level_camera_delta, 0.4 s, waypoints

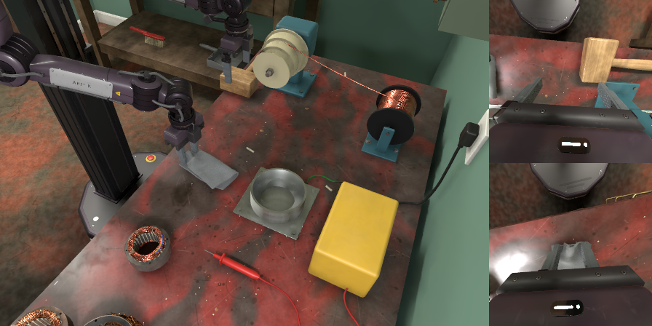R -164 744 678, -1 100 0, 55 1 84, 40. L -24 627 923, 0 100 0, 46 0 89, 110. Camera 762, 0 76 65, 100 1 0

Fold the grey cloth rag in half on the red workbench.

R497501496500500500501 L500500500
